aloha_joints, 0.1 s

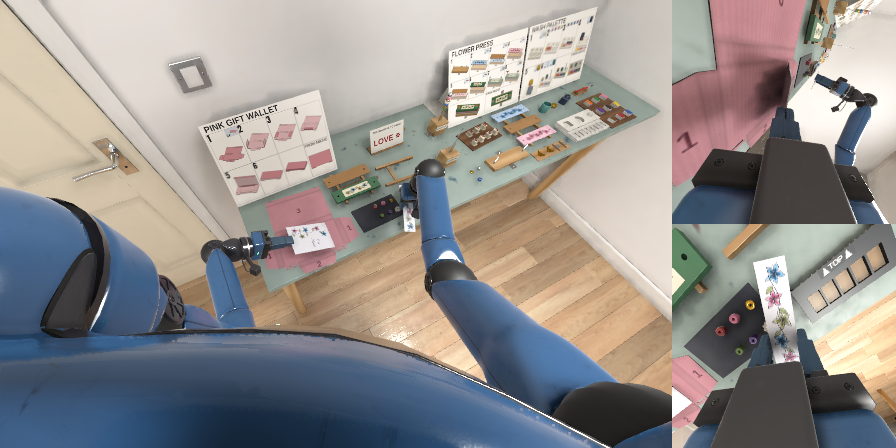R joints -9 32 60 1 -82 -3, 650 -120 60, 16 4 -99, 20 -98 0, 37. L joints 42 -7 87 67 -93 -12, 421 247 61, 53 -76 -37, 21 -30 93, 1. Torso joints 736. Base. Head 13 61. Camera 94 15 844, 47 11 -87, 22 -97 0
[0.735, -0.117, 1.514, 1.173, -1.626, -0.208, 0.01, -0.161, 0.551, 1.043, 0.013, -1.425, -0.045, 0.39, 0.736, 0.000, 0.000, 0.000, 0.225, 1.064]

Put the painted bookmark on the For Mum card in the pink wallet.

[0.721, -0.124, 1.547, 1.130, -1.616, -0.183, 0.23, -0.161, 0.551, 1.045, 0.013, -1.425, -0.045, 0.37, 0.736, 0.000, 0.000, 0.000, 0.224, 1.064]
